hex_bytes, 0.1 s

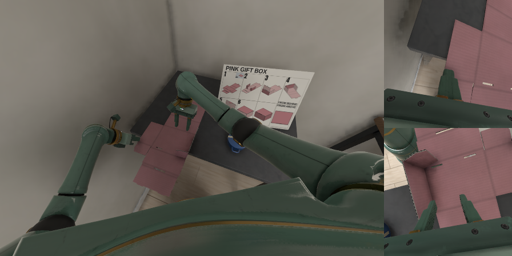R -47 511 362, -12 94 -31, -92 1 38, 49. L -286 583 330, 33 85 40, 92 -20 -33, 0. Base. Camera 1461, 0 82 57, 100 0 0

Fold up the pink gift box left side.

7CC81E8867F87F37F18E7800800800800800800FFF800800800
